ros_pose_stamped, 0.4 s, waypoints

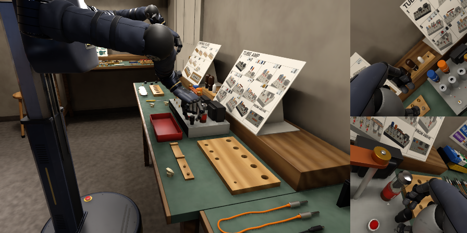R 525 -53 89, 9 -6 -99, 87 -49 11, 33, tips 14 23 125, 24 71 125, 6 71 125, -10 40 66, -21 39 59. L 460 331 316, 0 -1 -100, -100 0 0, 31, tips 15 -24 124, 24 -69 125, 6 -70 125, -10 -40 66, -21 -39 59. Base. Camera 402 -915 450, 5 92 -38, 100 -6 0
right_pose: {position: {x: 0.5255, y: -0.0530, z: 0.0890}, orientation: {x: 0.862, y: 0.504, z: 0.025, w: 0.047}}
right_gripper: {position: 0.0334}
right_thumb: {thumb_x: 0.0144, thumb_y: 0.0225, thumb_z: 0.1245}
right_index: {index_x: 0.0241, index_y: 0.0709, index_z: 0.1254}
right_middle: {middle_x: 0.0062, middle_y: 0.0709, middle_z: 0.1252}
right_ring: {ring_x: -0.0096, ring_y: 0.0403, ring_z: 0.0660}
right_little: {little_x: -0.0213, little_y: 0.0393, little_z: 0.0591}
left_pose: {position: {x: 0.4595, y: 0.3306, z: 0.3162}, orientation: {x: 0.708, y: -0.706, z: 0.002, w: 0.001}}
left_gripper: {position: 0.0307}
left_thumb: {thumb_x: 0.0148, thumb_y: -0.0239, thumb_z: 0.1244}
left_index: {index_x: 0.0239, index_y: -0.0693, index_z: 0.1252}
left_middle: {middle_x: 0.0063, middle_y: -0.0697, middle_z: 0.1252}
left_ring: {ring_x: -0.0098, ring_y: -0.0399, ring_z: 0.0659}
left_little: {little_x: -0.0213, little_y: -0.0390, little_z: 0.0593}
base: {forward: 0.0000, left: 0.0000, turn_left: 0.000}

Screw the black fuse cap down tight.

right_pose: {position: {x: 0.5240, y: -0.0529, z: 0.0897}, orientation: {x: 0.787, y: 0.615, z: 0.033, w: 0.041}}
right_gripper: {position: 0.0190}
right_thumb: {thumb_x: 0.0150, thumb_y: 0.0310, thumb_z: 0.1246}
right_index: {index_x: 0.0242, index_y: 0.0629, index_z: 0.1254}
right_middle: {middle_x: 0.0062, middle_y: 0.0630, middle_z: 0.1252}
right_ring: {ring_x: -0.0096, ring_y: 0.0403, ring_z: 0.0661}
right_little: {little_x: -0.0211, little_y: 0.0393, little_z: 0.0586}
left_pose: {position: {x: 0.4597, y: 0.3299, z: 0.3161}, orientation: {x: 0.708, y: -0.706, z: 0.002, w: 0.001}}
left_gripper: {position: 0.0309}
left_thumb: {thumb_x: 0.0147, thumb_y: -0.0241, thumb_z: 0.1243}
left_middle: {middle_x: 0.0060, middle_y: -0.0703, middle_z: 0.1250}
left_ring: {ring_x: -0.0098, ring_y: -0.0398, ring_z: 0.0658}
left_little: {little_x: -0.0211, little_y: -0.0390, little_z: 0.0594}
